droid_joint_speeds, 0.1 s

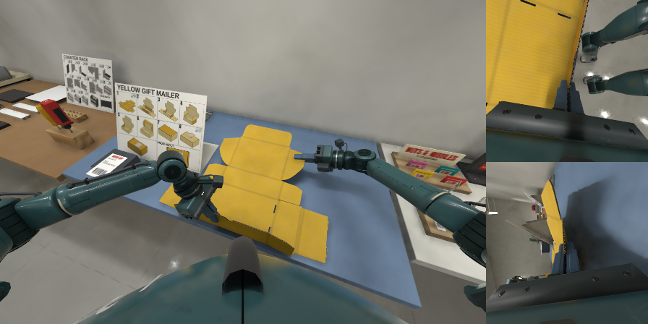R joints 46 46 -59 65 141 -46 -23, 597 -212 79, 43 83 -34, 18 -45 -87, 2. L joints 53 43 -72 112 81 -75 -48, 362 82 59, -14 -40 -91, -94 34 -1, 3. Torso joints 389. Base. Head 0 45. Camera 111 0 540, 71 0 -71, 0 -100 0

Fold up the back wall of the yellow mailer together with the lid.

[-0.48, 0.15, 0.56, 0.52, 0.18, 0.09, -0.91, 1.00, 0.00, -0.01, 0.00, -0.01, 0.00, 0.00, -0.01, 1.00, 0.000, 0.000, 0.000, 0.00, 0.00, 0.00]
